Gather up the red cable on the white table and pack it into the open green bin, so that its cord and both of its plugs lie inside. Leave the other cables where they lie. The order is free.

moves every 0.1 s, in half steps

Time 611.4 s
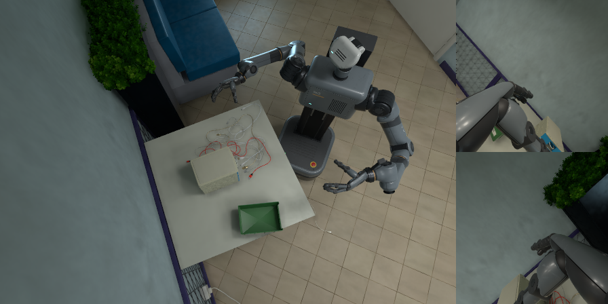C570 R471806437484516402401498516096t517487622i529606624m506607625r482607621e572828527 L589791332412516545545498589096t517513622i529394624m506393625r482393621e694840378

hold
Rm500498500
Rm500481499r501490501
Rm500456486r504458495
Ri500499500m500445464r505437468
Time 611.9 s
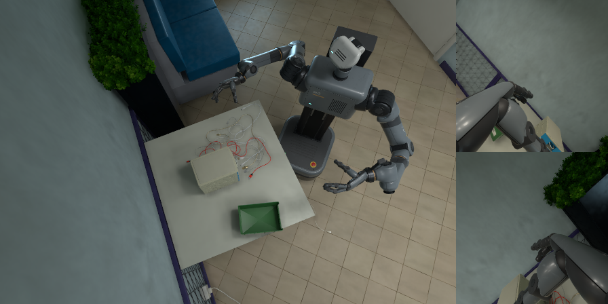C570 R471806437484516403401498516086t517487622i529606624m506574618r485578620e572828527 L589791332412516545545498589096t517513622i529394624m506393625r482393621e694840378

Rm500458457r504448448
Rm500481469r501476454
Rr500496476
Rm500498494r500500492
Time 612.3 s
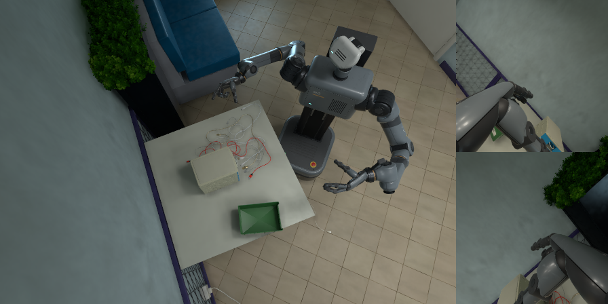C570 R471806437484516403401498516071t517487622i529605624m506544579r487540569e572828527 L589791332412516545545498589096t517513622i529394624m506393625r482393621e694840378

Ri500499501m500500495
R501504498t500506502i499489502
R502508497504498500500t500511502i498484500
R502518492509494501500t500512501
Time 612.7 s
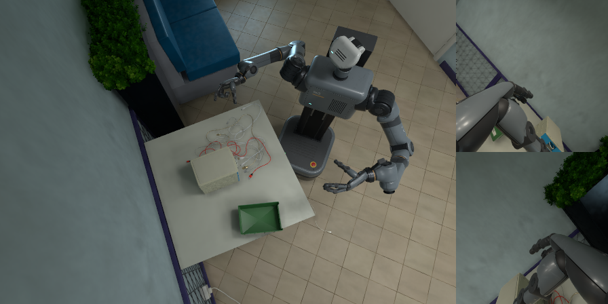C570 R471807437485518403401497515056t517495624i528591625m506544575r487540567e572828527 L589791332412516545545498589096t517513622i529394624m506393625r482393621e694840378

R504532486513492501500t500511499i499490492
R505546480519488500500t500510494i499489486e488512497
R507558476523486500500t500512487i499489486e483520490
R510566471528484500500t500512485i499490491e480526486
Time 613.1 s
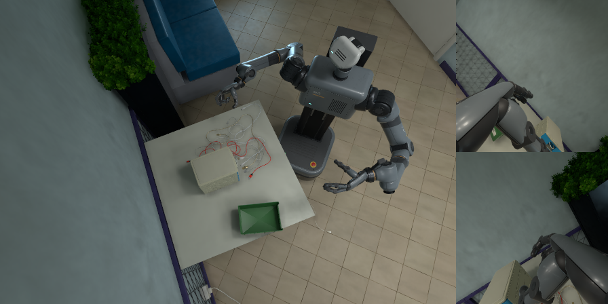C570 R473818432494532405400495505033t517510615i527577610m506544575r487540567e570830526 L589791332412516545545498589096t517513622i529394624m506393625r482393621e694841378

R511570469531482500500t500510489i499490497e475526487
R511572469531482500500t500510495i499489500e470524487
R509572468531482500500t500510499i499489500e469524486
R509572468531482500500t500511500i499495500e462512494
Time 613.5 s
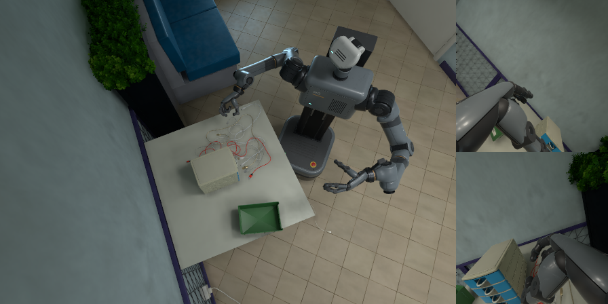C570 R475835426506552415401496491015t517523608i526564609m506544575r487540567e564836523 L589791332412516545545498589096t517513622i529394624m506393625r482393621e694841378

R509572468532480501500t500508500i500496500e453498505
R511572469532482501500t500506500
R511572469531482500500t500499498i499493497m500500499r500501499
R511572467531482500500t500497500i500499500m500499500r500501500
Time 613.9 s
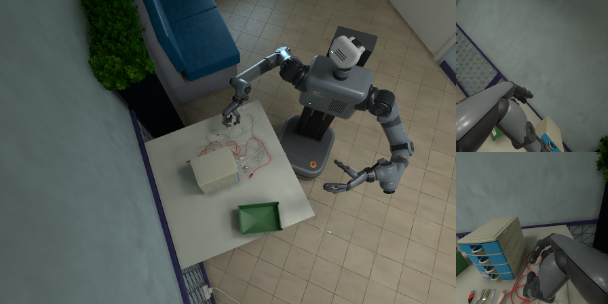C570 R478851419517570431403500476006t517528607i525559608m506544574r487540566e554836523 L589791332412516545545498589096t517513622i529394624m506393625r482393621e694840378

R511572467531482500500t500501500i500501500m500500501
R509570468530482501500t501506498i500496498m500500499r500500499
R511568469530482501500t500501500i500502500m500501500r500499500
R509560473525486501500t500502500i500499500e440496488
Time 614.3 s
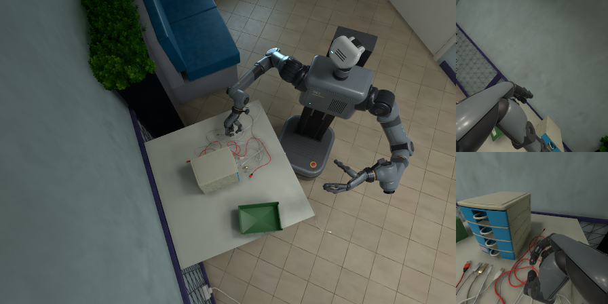C570 R480867413524583450407505464004t518531607i525559607m506544574r487540566e540836521 L589791332412516545545498589096t517513622i529394624m506393625r482393621e694840378

R508548479521490501500t499499501i500504502m500500501r500500501
R506534485516492500500
R503520490509494501500
R501510494504496500500
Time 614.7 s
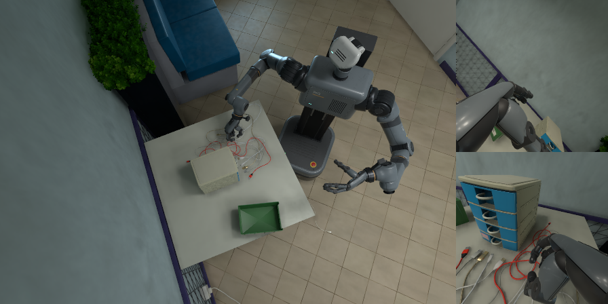C570 R481874410526588460409509460006t517530607i525562609m506544575r487540567e533835519 L589791332412516545545498589096t517513622i529394624m506393625r482393621e694840378

R501504498
hold
hold
R501500498
R503506495502500501500
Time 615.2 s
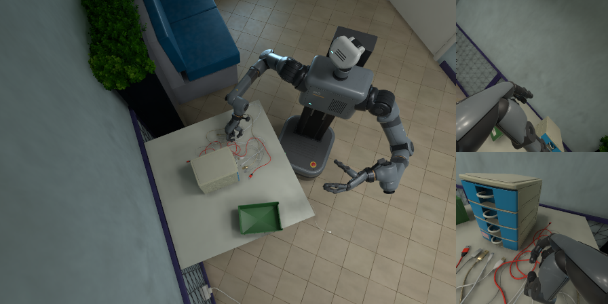C570 R481874410526588460409509460006t517530607i525562609m506544575r487540567e532835519 L589791332412516545545498589096t517513622i529394624m506393625r482393621e694841378

R507516488503500502500
R514532476508500502500
R520544466510500503500
R520550466510500503500
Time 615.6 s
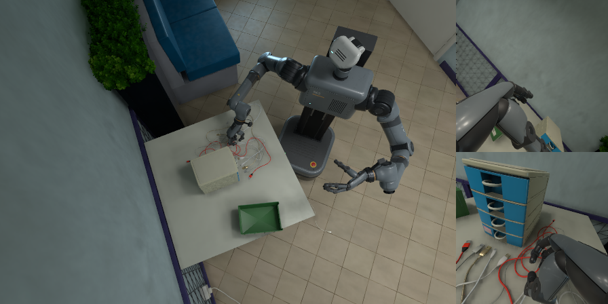C570 R484881405525590465409509460006t517530607i525562609m506544575r487540567e530838515 L589791332412516545545498589096t517513622i529394624m506393625r482393621e694841378

R518548469510500503500e495528469
R512542479
R508536491503500502500
R503530499
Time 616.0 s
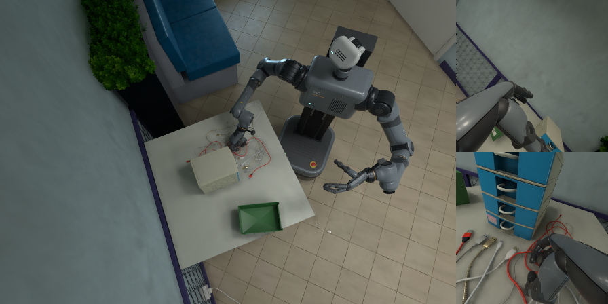C570 R487890401523592469409510461006t517530607i525562609m506544575r487540567e529843510 L589791332412516545545498589096t517513622i529394624m506393625r482393621e694840378

R500526500
R500518500
R502512501
R502512501
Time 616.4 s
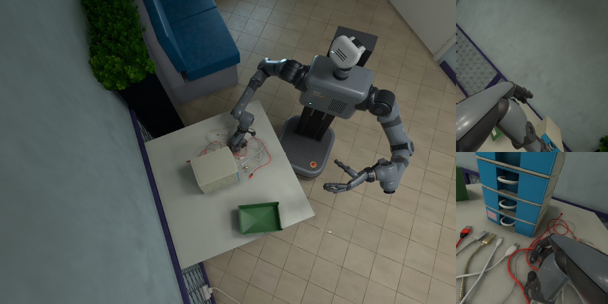C570 R487893401522592469408509461005t517531607i525562609m506544575r487540567e529843510 L589791332412516545545498589096t517513622i529394624m506393625r482393621e694840378

Rt500500501
hold
Ri500501501
Rt500503501i500498501
Rt500504500i499496500
hold
Rt500503500i500495500
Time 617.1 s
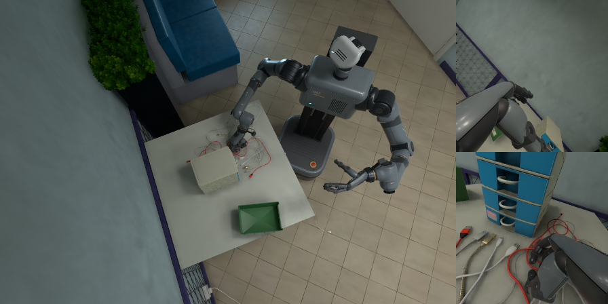C570 R487893400522592469408508461001t517534607i525560609m506544575r487540567e529843510 L589791332412516545545498589096t517513622i529394624m506393625r482393621e694840378

Ri500495500
Rt500502501
Rt500502501i500495500
Rt500503501i500495500
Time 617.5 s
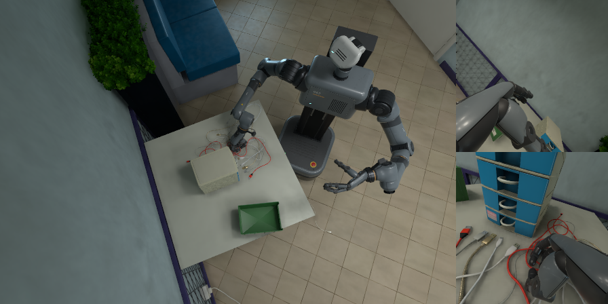C570 R487893400522592468408508461000t518536607i525556609m506544575r487540567e530843510 L589791332412516545545498589096t517513622i529394624m506393625r482393621e694840378

Ri500495500
Rt499503500i499495499
Rt499503500i499495499
Ri500497499
Rt500499500i500499499
Rt500507496i499491494m500500498r500500498
Rt502515492i499484489m500500497r500500497
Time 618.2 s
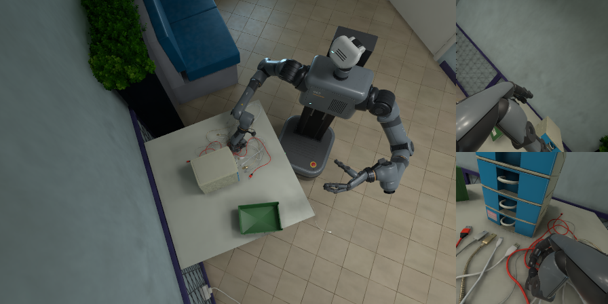C570 R487893400522592469408509461000t518538607i524552609m506544574r487540566e529843510 L589791332412516545545498589096t517513622i529394624m506393625r482393621e694840378

Rt503521488i498480484m500500497
Rm500500497r500500497
Rm500500497r500500497
Rm500500497r500500497
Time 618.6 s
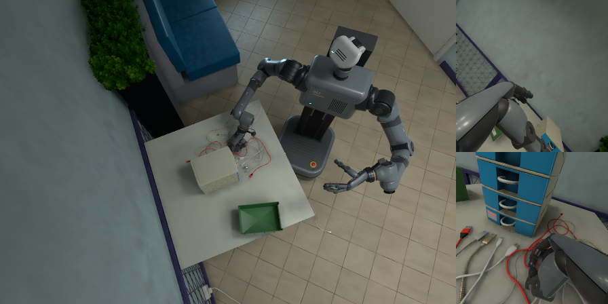C570 R487893400522592469408509461000t518538607i524551609m506544570r487541562e529843510 L589791332412516545545498589096t517513622i529394624m506393625r482393621e694840378

Rm500500497r500500497
Rm500500497r500500497
Rm500500497
R501508503m500500497r500501497 L498496499
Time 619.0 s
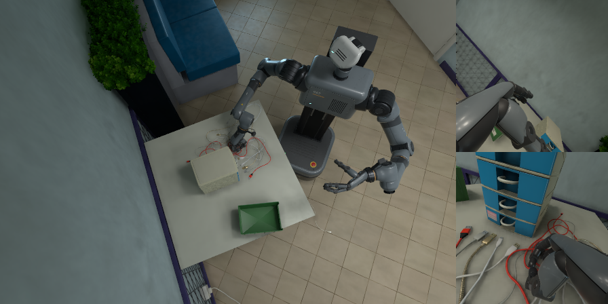C570 R487893400522592468408509461000t518538607i524551609m506544566r487541559e529843510 L589791332412516545545498589096t517513622i529394624m506393625r482393621e694840378

R501500503m500500497e505492499 L498488499e500488500
R501490503e505482499 L498480499e500480500
R502476501m500501498r500501499e503472499 L499472502e499472502
R502466501t503517490i499483487r500501499e500464500 L499466502e499466502
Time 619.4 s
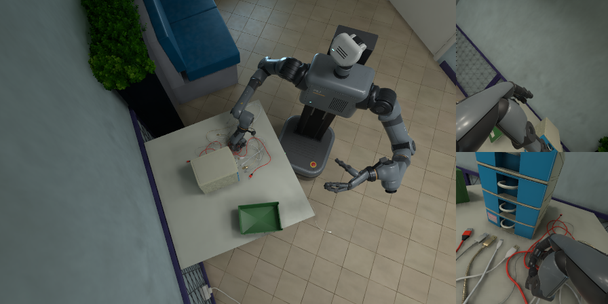C570 R487890401523592469409510461000t518538607i524552609m506545564r487542557e530840510 L589786332412516545545498589096t517513622i529394624m506393625r482393621e694837378

R500456500t502513493i499486491m500501498r500501498e500458500 L500458500e500458500
R500452500t501509496i499490494r500501499e497456501 L501454498e501454498
R500444500e496454502 L500446500e501450494
R500452500t501510495i499489493m500500501e497456501 L500452500e500456496
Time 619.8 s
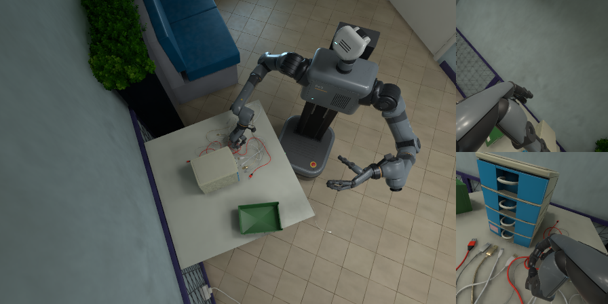C570 R487879401523592469409510461000t518538608i524552610m506545562r486543556e530831510 L589775332412516545545498589096t517513622i529394624m506393625r482393621e694827377

R500458500e500458500 L502458501e500458500
R500460500e500458500 L500462500e501460503
R500458500e500458500 L500460500e500458500
R500458500e500458500 L500458500e500458500
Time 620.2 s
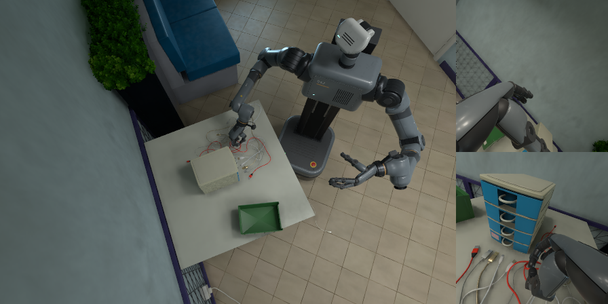C570 R487870401523592469409510461000t518538608i524552610m506545563r486543556e530821510 L589767332412516545545498589096t517513622i529394624m506393625r482393621e694818377

R500456500e500458500 L500456500e500458500
R500460500e500458500 L500458500e500460500
R500462500e500460500 L500462500e499460502
R500458500e500458500 L500458500e500458500
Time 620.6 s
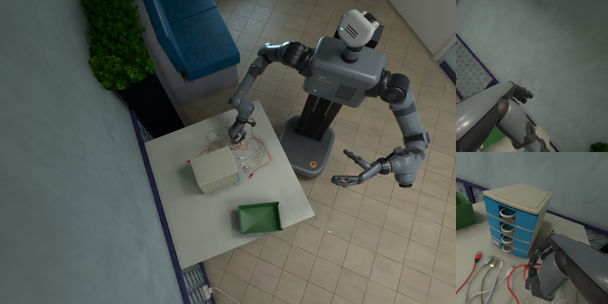C570 R487861401523592469409510461000t518538608i524552610m506545563r486543556e530812510 L589758332412516545545498589096t517513622i529394624m506393625r482393621e694808377

R500458500e500460500 L502460501e500460500
R500460500e500460500 L502460501e500460500
R500462500e500460500 L500462500e499462502
R500458500e500458500 L500458500e500458500
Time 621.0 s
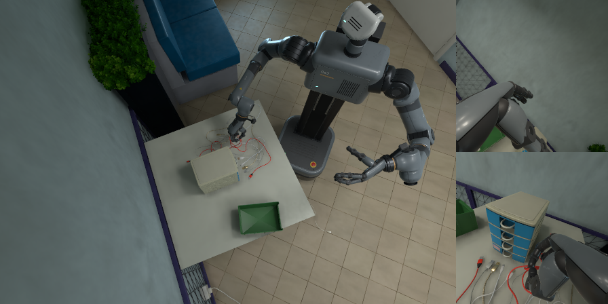C570 R487852401523592469409510461000t518538608i524552610m506545563r486543556e529804510 L589749332412516545545498589096t517513622i529394624m506393625r482393621e694800377

R500458500e502458501 L500458500e500458500
R500458500e502458501 L500458500e500458500
R502456501e500458500 L500456500e500456500
R500460500e500458500 L500458500e500458500
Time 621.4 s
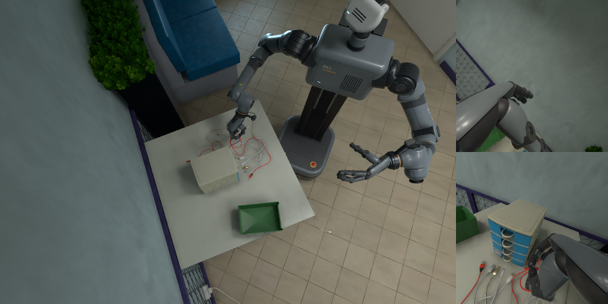C570 R487843401523592469409510461000t518538608i524552610m506545563r486543556e530794510 L589739332412516545545498589096t517513622i529394624m506393625r482393621e694790377

R500460500e500458500 L500460500e499460502
R500458500e500458500 L500460500e499460502
R500456500e500458500 L500458500e500458500
R500456500e500458500 L500456500e501456498
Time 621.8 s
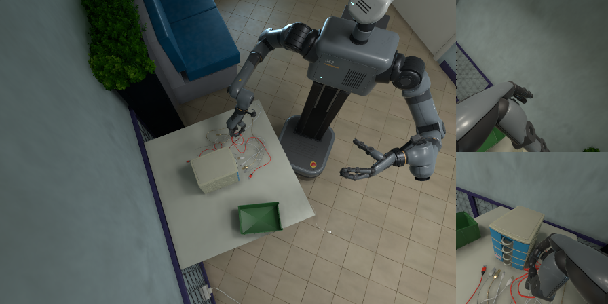C570 R487834401523592469409510461000t518538608i524552610m506545563r486543556e530785510 L589730332412516545545498589096t517513622i529394624m506393625r482393621e694781377

R500456500e500458500 L502456501e500456500
R500460500e500458500 L502460501e501460503
R500460500e500458500 L500460500e500460500
R500458500e500458500 L499458502e500458500
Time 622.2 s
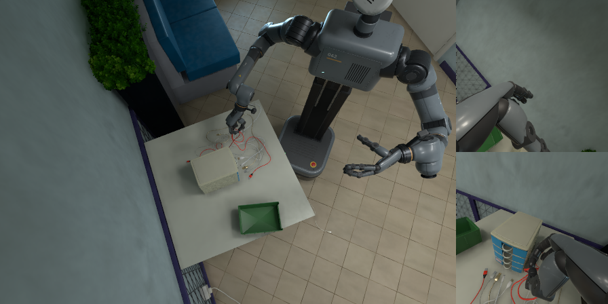C570 R487825401523592469409510461000t518538608i524552610m506545563r486543556e530776510 L589721332412516545545498589096t517513622i529394624m506393625r482393621e694772377

R500460500e502458501 L500460500e499460502
R502466501e503460499 L500466500e500462504
R502474501e503466499 L500474500e500468507
R500482500e503476499 L500482500e500478504
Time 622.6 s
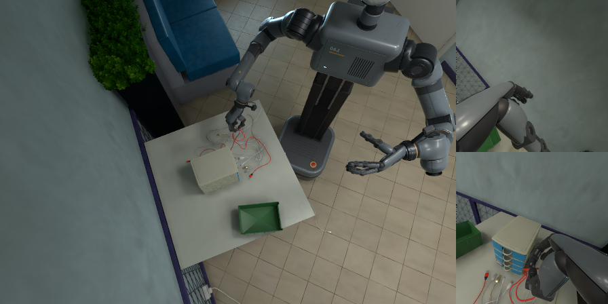C570 R487818401523592469409510461000t518538608i524552610m506545563r486543556e530768510 L589715332412516545545498589096t517513622i529394624m506393625r482393621e694764378

R500490500 L500490500
hold
hold
hold
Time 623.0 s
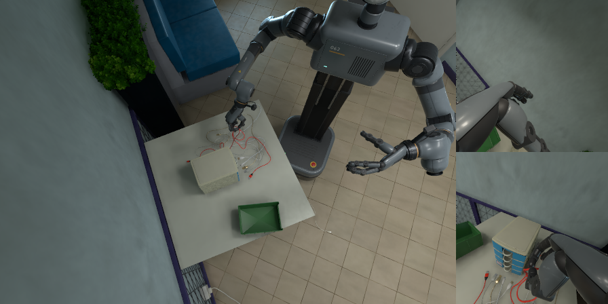C570 R487817401523592469409510461000t518538608i524552610m506545563r486543556e530766510 L589714332412516545545498589096t517513622i529394624m506393625r482393621e694763378

hold
hold
hold
R500492500498500499500
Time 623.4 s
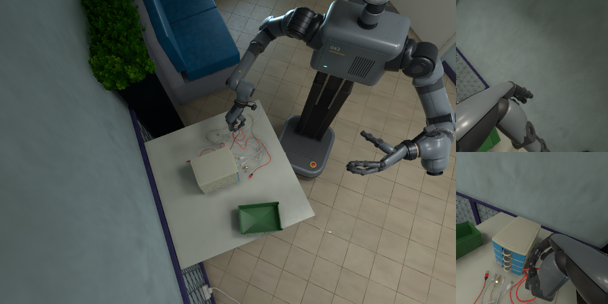C570 R487817401523592469409510461000t518538608i524552610m506545563r486543556e530766510 L589714332412516545545498589096t517513622i529394624m506393625r482393621e694763378

R500480500495502497500
R499460502491504492500
R498442503487504490500
R500422504482506487500e507488516
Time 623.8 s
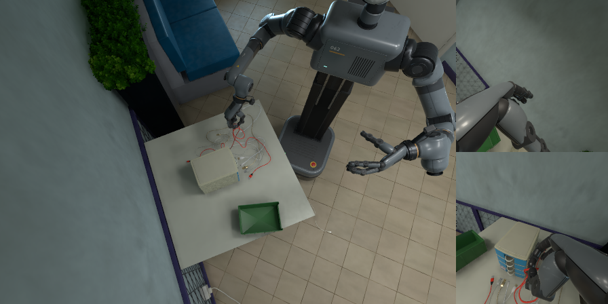C570 R487807401527588461408512462000t518538608i524552610m506545563r486543556e530764512 L589714332412516545545498589096t517513622i529394624m506393625r482393621e694763378

R501408505480508483500e511490516
R501398505478508482500t501512494i499488492r500500501e511490513
R501396505476506481500t502514492i499486490e510492511
R502396504477506484500t502516491i499484488e508496507
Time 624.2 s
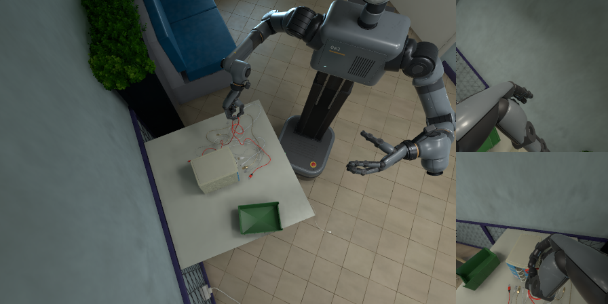C570 R488785402536576446408518465000t518538608i524551610m506545563r486543557e532762515 L589714332412516545545498589096t517513622i529394624m506393625r482393621e694763378

R501394503479506485500t503518489i499482486e502498504
R501396503481504489500t503520488i499481485e493498500
R502394504482502491500t504522486i499479483e486496496
R502394504485502494500e478496494
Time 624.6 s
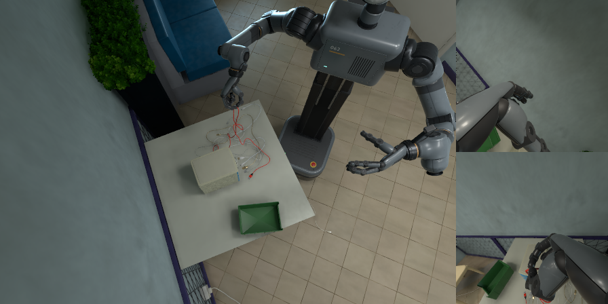C570 R488762402539565435409520465000t518538608i524551610m506545563r486543557e531762515 L589714332412516545545498589096t517513622i529394624m506393625r482393621e694763378

R502392504486500496500
R503392502487500499500
R502394501487500499500
R502396501487496499500
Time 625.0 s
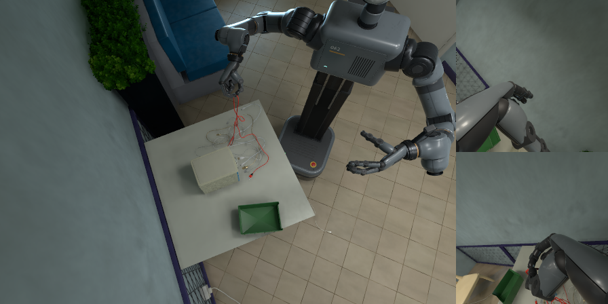C570 R489738403540558429409517463000t518538608i524551610m506545563r486543557e524759513 L589714332412516545545498589096t517513622i529394624m506393625r482393621e694763378

R501402503486494501500
R503412502484490504500
R503420502482486508500
R501428503478482510500
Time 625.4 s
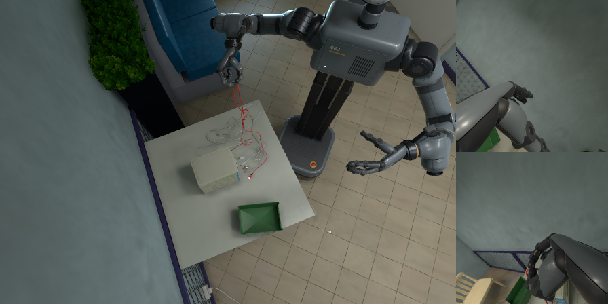C570 R490719404544551426412509453000t518538608i524551610m506545563r486543557e516757509 L589714332412516545545498589096t517513622i529394624m506393625r482393621e694763378

R500434500476478513500t503519489i499482486r500500499
R498436499475476515500i499483486
R498438499475476515500t502515492i499486490m500500499
R498438499475476515500t501511494i499489492
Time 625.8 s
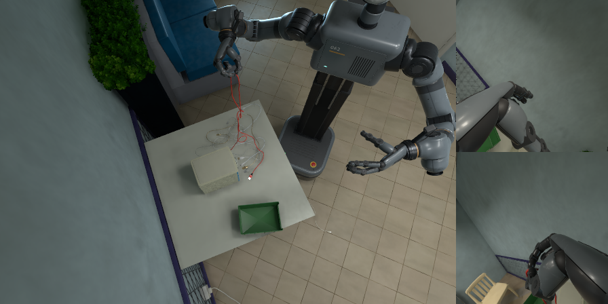C570 R490705404552543426422489439000t518538608i524551610m506545563r486543556e511760502 L589714332412516545545498589096t517513622i529394624m506393625r482393621e694763378

R498438499476476513500
R498438499476476513500
R499438497477476514500m500500501
R499438497476476516500
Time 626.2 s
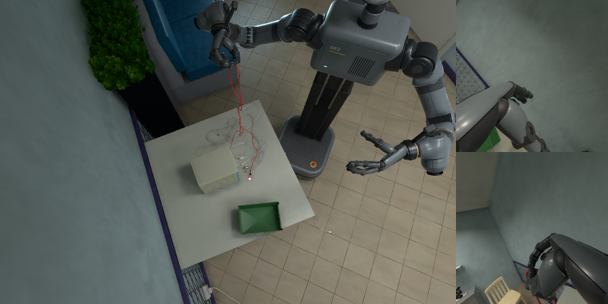C570 R490691404561537430436469429000t518538608i524551610m506545563r486543556e504759492 L589714332412516545545498589096t517513622i529394624m506393625r482393621e694763378

R499436497475478515500
R499432497476480513500
R499426497477484514500r500500501
R499420497478490513500
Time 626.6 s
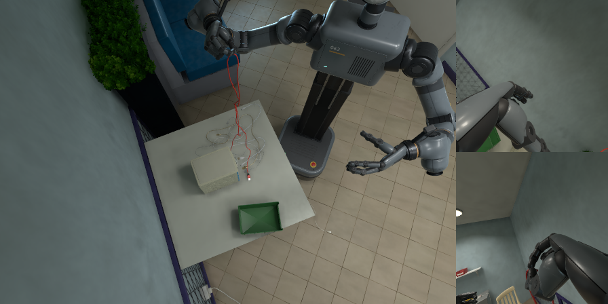C570 R490676404567532432451450428000t518538608i524551610m506545563r486543556e496755482 L589714332412516545545498589096t517513622i529394624m506393625r482393621e694763378

R502410497478494513500
R504402498479500511500
R504396498479504511500
R505396496481506512500t502514492i499487490
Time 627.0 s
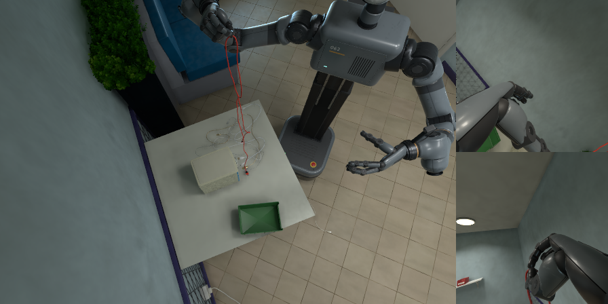C570 R491654403564528428457436437000t518538608i524551610m506545563r486543557e488744475 L589714332412516545545498589096t517513622i529394624m506393625r482393621e694763378

R506398494482506510500t502516491i499485489
R506406490483506509500t503518489i499483487
R506414485485504505500t503520488i499482485
R510428480490500501500t504522486i499480483
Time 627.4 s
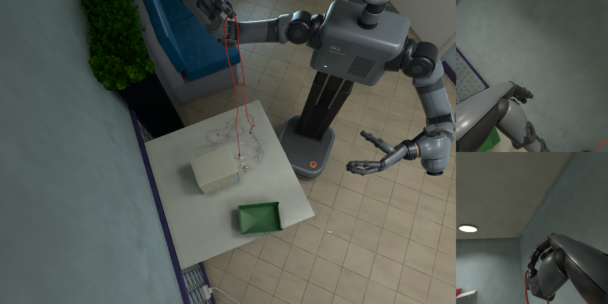C570 R492634400561523424459427445000t518538608i524551610m506545563r486543557e482729471 L589714332412516545545498589096t517513622i529394624m506393625r482393621e694763378

R513444475494498499500t504523485i499479482
R514458469498494496500
R515466463500492493500
R520470458501492491500
